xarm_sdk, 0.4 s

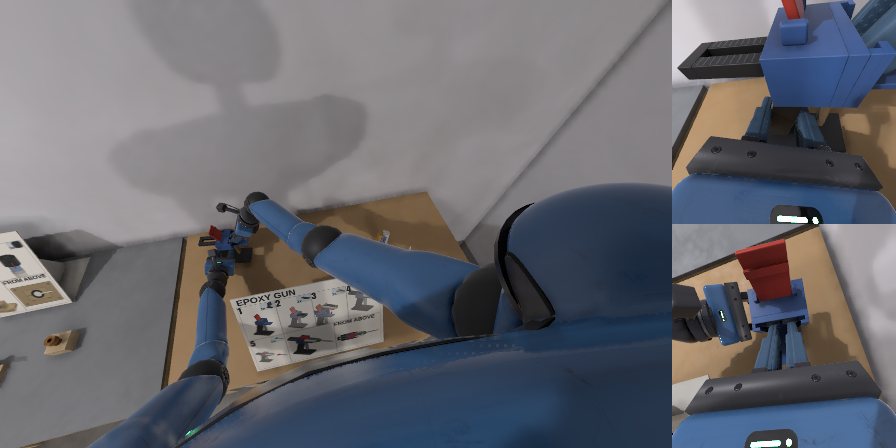R 667 133 143, 18 54 -82, 95 -31 0, 13. L 685 198 59, 90 -16 -41, -28 -92 -27, 34. Base. Camera 97 -27 903, 52 -22 -82, -39 -92 0
right.set_servo_cartesian([667.4, 132.5, 142.7, -179.9, -34.9, 71.6])
right.set_gripper_position(114)
left.set_servo_cartesian([684.5, 198.5, 59.3, -146.5, -60.9, -47.2])
left.set_gripper_position(310)
base.move(0.0, 0.0, 0.0)

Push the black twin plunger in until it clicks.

right.set_servo_cartesian([668.6, 135.5, 142.7, -179.9, -35.0, 71.7])
left.set_servo_cartesian([684.2, 198.4, 59.9, -146.5, -60.9, -47.3])
left.set_gripper_position(10)
base.move(0.0, 0.2, 0.0)
